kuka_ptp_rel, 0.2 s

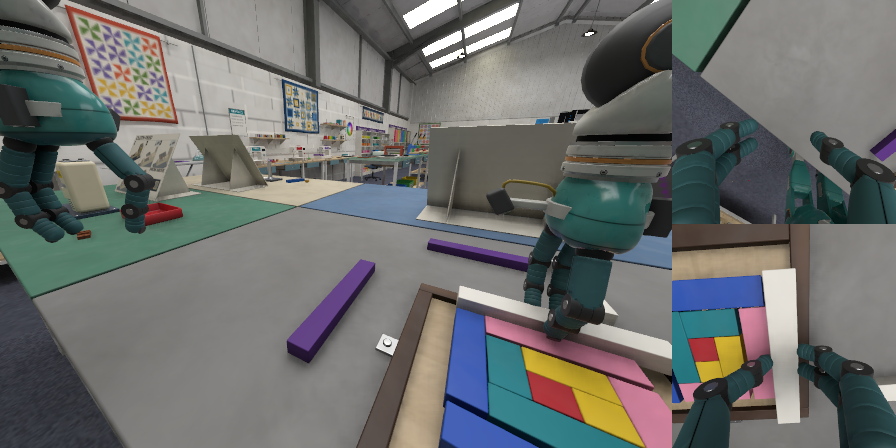R joints 104 64 -106 111 -83 62 -92, 426 -201 44, 0 0 -100, 91 -41 0, 24, tips 0 -20 146, 12 21 147, -12 21 147. L joints 83 85 -69 113 -81 85 -28, 415 317 132, 1 0 -100, 26 -96 0, 57, tips 0 38 145, 12 -36 147, -12 -37 147. Torso joints 481. Base. Camera 201 11 218, 94 11 -33, 11 -99 0

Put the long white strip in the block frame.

R: PTP_REL {A1 0.02, A2 0.03, A3 0.01, A4 0.35, A5 -0.18, A6 -0.03, A7 0.37}
R: GRIP(9.5)
L: GRIP(57.9)
